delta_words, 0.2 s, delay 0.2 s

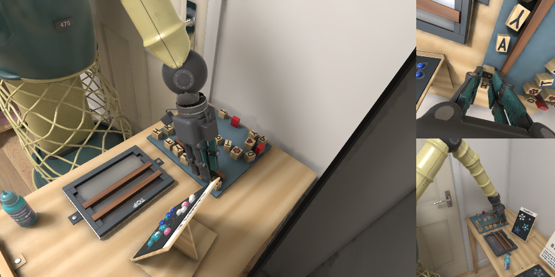R 40 478 375, 25 94 -23, 66 0 75, 23. Camera 536, 7 71 70, 99 -10 0

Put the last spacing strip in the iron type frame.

R down 10 away 1 tipaway 0 close 9
